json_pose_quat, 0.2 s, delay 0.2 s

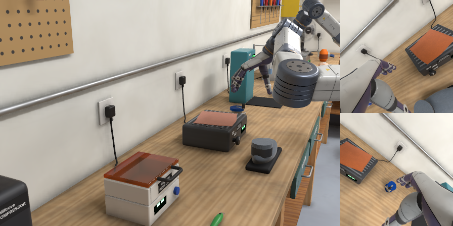R 518 -317 342, 0 0 -100, 100 0 0, 96, tips 15 -12 123, 21 106 124, 4 106 125, -13 107 122, -28 104 102. L 540 93 271, 0 0 -100, -100 0 0, 96, tips 15 12 123, 21 -106 124, 4 -106 125, -13 -107 122, -28 -104 102. Base. Camera 236 1324 555, 43 -86 -28, -89 -45 -1
{"right": {"position": [0.518, -0.317, 0.342], "rotation": [0.000, -0.707, -0.707, 0.000], "gripper": 0.096, "thumb": [0.015, -0.012, 0.123], "index": [0.021, 0.106, 0.124], "middle": [0.004, 0.106, 0.125], "ring": [-0.013, 0.107, 0.122], "little": [-0.028, 0.104, 0.102]}, "left": {"position": [0.540, 0.093, 0.271], "rotation": [0.000, 0.707, -0.707, 0.000], "gripper": 0.096, "thumb": [0.015, 0.012, 0.123], "index": [0.021, -0.106, 0.124], "middle": [0.004, -0.106, 0.125], "ring": [-0.013, -0.107, 0.122], "little": [-0.028, -0.104, 0.102]}, "base": [0.000, 0.000, 0.000]}

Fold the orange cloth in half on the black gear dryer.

{"base": [0.000, -0.012, 0.000]}
